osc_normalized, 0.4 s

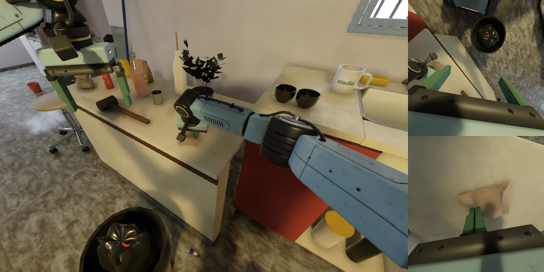R 640 -89 777, 36 -14 -92, 36 93 0, 2. L 492 152 1032, 0 0 -100, 0 100 0, 110. Camera 104 -17 1221, 75 -15 -64, -20 -98 0

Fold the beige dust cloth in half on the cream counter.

[-0.002, -0.009, -0.003, 0.000, 0.000, 0.000, 0.70, 0.000, 0.000, 0.000, 0.000, 0.000, 0.000, -1.00]
